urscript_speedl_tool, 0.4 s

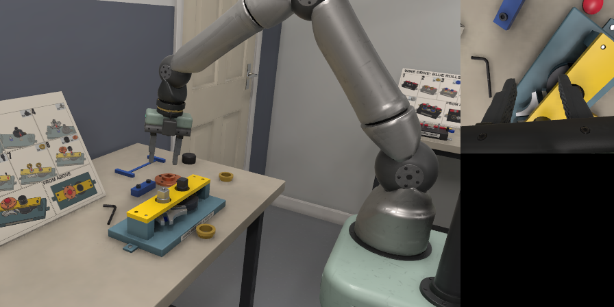R -142 365 965, -11 99 1, 97 10 21, 48. Camera 1360, 3 33 94, 100 -8 0

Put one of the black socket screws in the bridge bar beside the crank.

speedl(in_tool([0.074, -0.018, 0.013, -0.06, -0.06, -0.63]), a=5)
rq_move(143)
